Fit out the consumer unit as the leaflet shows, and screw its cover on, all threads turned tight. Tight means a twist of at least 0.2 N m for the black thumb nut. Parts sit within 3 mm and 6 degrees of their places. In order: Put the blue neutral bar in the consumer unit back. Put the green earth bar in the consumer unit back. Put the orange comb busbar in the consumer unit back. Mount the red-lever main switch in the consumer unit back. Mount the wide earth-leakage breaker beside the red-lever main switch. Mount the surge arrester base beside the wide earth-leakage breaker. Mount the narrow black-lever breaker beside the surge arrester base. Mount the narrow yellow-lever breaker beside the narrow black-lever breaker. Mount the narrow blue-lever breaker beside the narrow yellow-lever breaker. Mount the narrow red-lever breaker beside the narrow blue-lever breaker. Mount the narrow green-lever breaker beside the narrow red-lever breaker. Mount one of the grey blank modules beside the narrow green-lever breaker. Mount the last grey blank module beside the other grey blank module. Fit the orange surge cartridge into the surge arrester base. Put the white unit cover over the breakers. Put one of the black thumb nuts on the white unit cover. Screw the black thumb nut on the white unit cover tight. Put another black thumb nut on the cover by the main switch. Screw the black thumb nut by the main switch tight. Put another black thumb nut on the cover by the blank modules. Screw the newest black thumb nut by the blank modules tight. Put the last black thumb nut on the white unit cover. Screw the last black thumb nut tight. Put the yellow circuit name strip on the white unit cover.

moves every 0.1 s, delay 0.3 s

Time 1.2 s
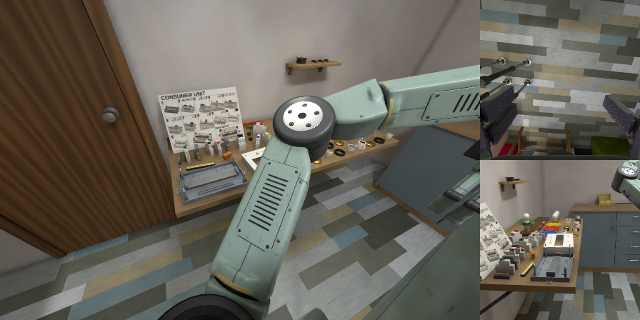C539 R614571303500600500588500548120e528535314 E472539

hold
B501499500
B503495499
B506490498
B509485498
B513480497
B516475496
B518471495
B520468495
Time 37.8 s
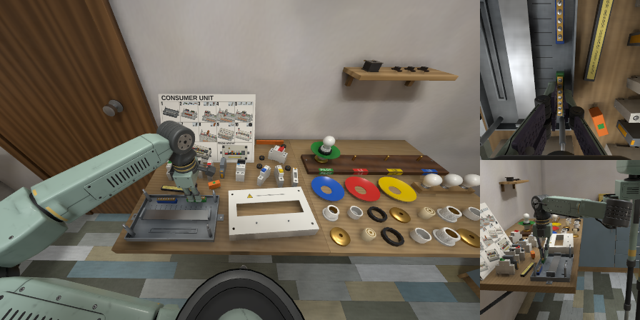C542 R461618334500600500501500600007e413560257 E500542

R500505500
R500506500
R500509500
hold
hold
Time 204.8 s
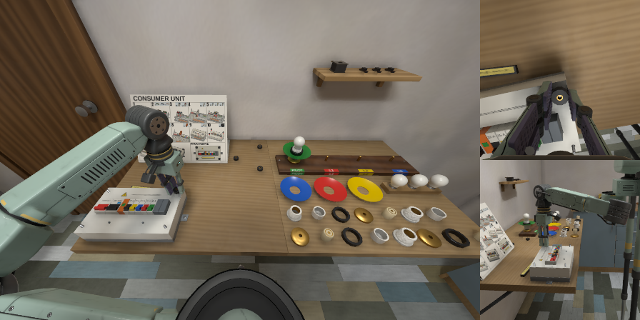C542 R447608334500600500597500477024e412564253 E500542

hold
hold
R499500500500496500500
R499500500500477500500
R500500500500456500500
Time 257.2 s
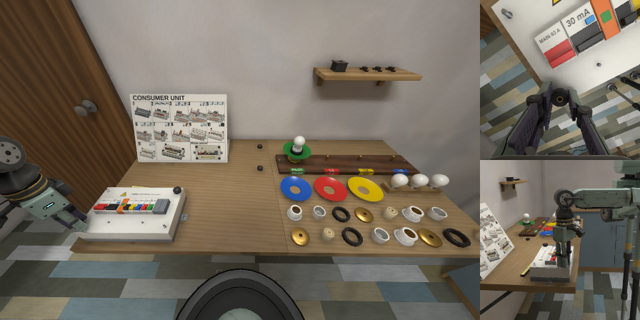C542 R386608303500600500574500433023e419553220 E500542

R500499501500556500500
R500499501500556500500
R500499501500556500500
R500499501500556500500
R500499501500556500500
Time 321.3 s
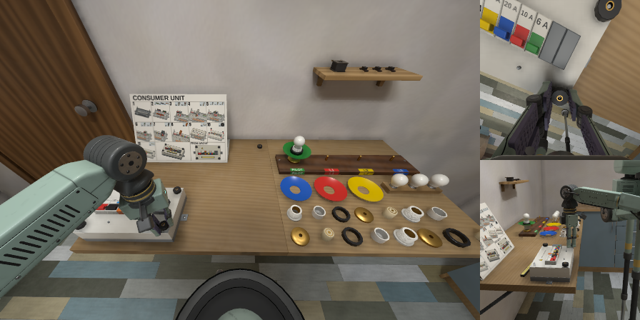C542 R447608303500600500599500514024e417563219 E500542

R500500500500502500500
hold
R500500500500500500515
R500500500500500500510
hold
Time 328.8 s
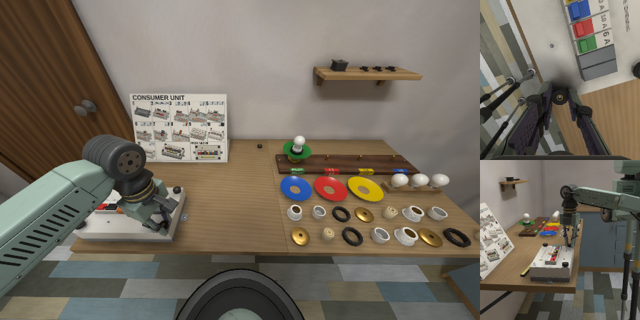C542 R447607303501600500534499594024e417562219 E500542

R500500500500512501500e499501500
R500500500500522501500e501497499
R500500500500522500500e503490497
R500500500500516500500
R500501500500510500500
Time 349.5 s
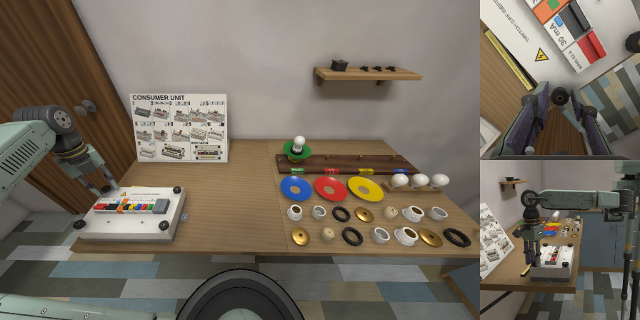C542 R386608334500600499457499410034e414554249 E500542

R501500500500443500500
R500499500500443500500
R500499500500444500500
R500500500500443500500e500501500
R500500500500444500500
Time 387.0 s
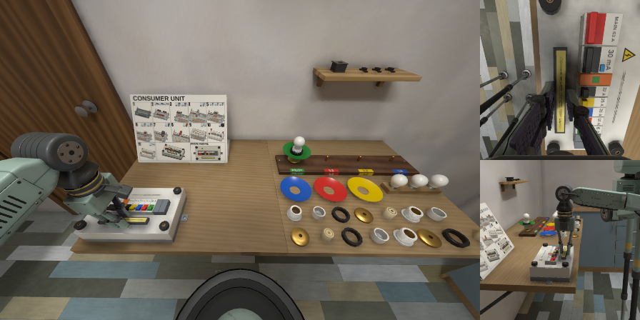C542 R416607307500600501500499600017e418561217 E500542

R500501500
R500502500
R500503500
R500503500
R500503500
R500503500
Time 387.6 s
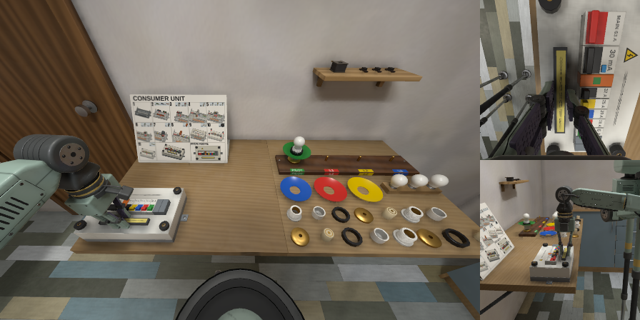C542 R416608307500600501500499600017e418561217 E500542

R500504500
R500505500
R500506500
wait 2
R500501500
R500498500
R500497500
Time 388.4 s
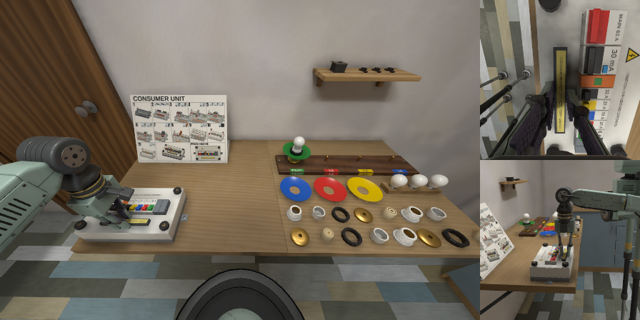C542 R416609307500600501500499600017e418561217 E500542

hold
hold
R500498500500500500515
R500498499500500500505
R500494498
R500488498
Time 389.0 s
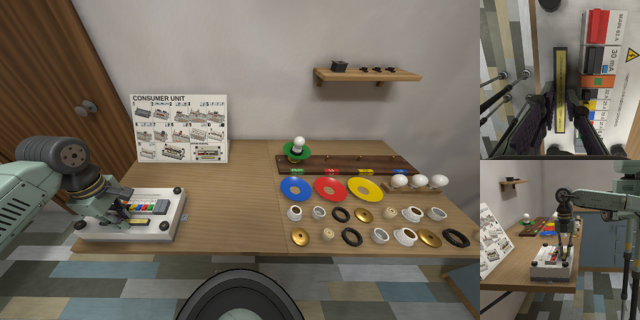C542 R416609306500600501500499600019e418561217 E500542

R501477499
R502470499500500500512
R505463499
R510461499500500500540
R517464499499500500539
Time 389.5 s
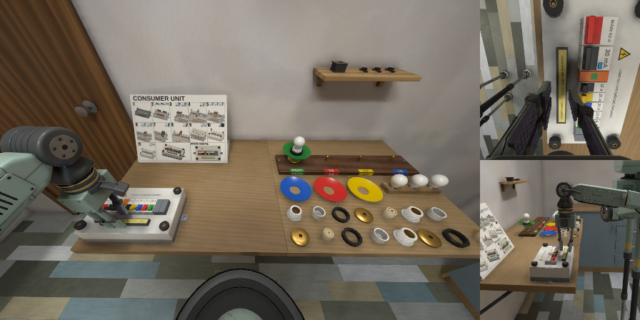C542 R417598306500600501500499600027e419557217 E500542

R523466499499500499540
R526472499500500499540
R525477498500500500540e504490504
R522483498500500500540
R518487499500500499534
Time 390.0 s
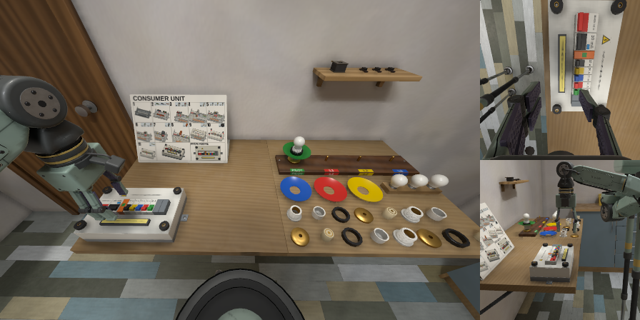C542 R427580305500600501500499600072e422547219 E500542

R513492499e499499504
R509496499e496505506
hold
hold
hold
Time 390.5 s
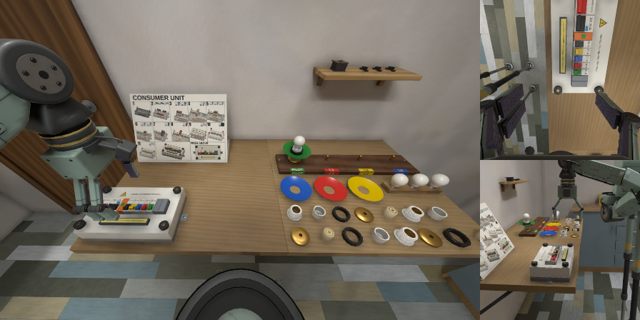C542 R435574305500600501500499600110e422545221 E500542

R500500500
hold
hold
hold
hold
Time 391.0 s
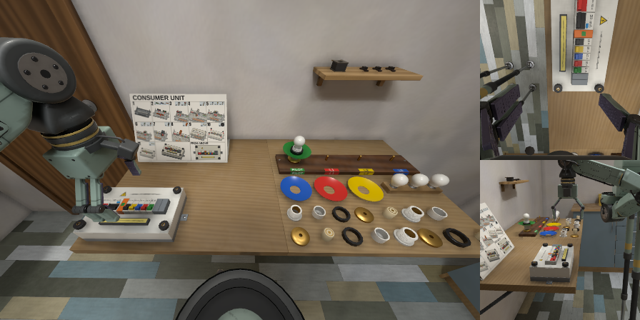C542 R435574305500600501500499600110e422545221 E500542

hold
hold
hold
hold
hold
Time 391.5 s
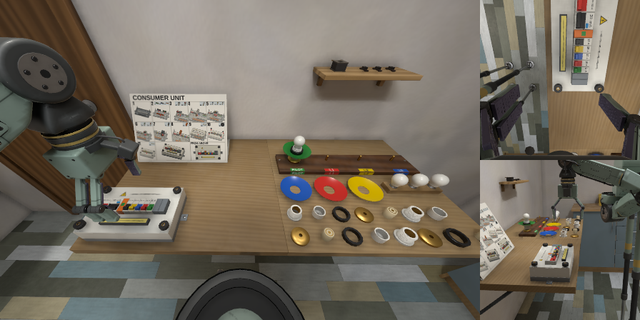C542 R435574305500600501500499600110e422545221 E500542

done
